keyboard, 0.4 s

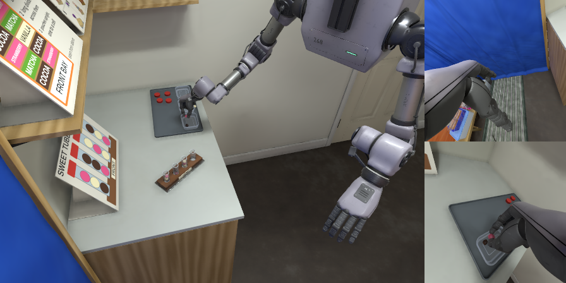R -129 946 1173, -5 99 -12, -69 5 72, 3, tips 15 33 125, 21 58 126, 5 44 67, -12 41 59, -27 39 53. L 354 726 449, 0 100 0, 72 0 69, 96, tips 15 12 123, 26 -105 124, 5 -106 125, -16 -106 122, -40 -102 103. Base. Camera 1040, 0 70 72, 100 0 0

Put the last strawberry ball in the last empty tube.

R> d16 r10 s91 i3 l1 x3 index 0 2 0 ring 0 0 1 little 0 0 1
